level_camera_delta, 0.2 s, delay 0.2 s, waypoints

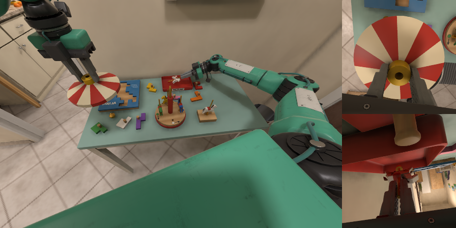R 76 449 631, -90 43 0, 0 0 -100, 5. L -259 219 303, 0 100 0, 100 0 3, 34. Camera 516, 0 81 59, 100 0 0

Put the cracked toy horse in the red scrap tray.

R501510500500500502495 L499500500500500500490
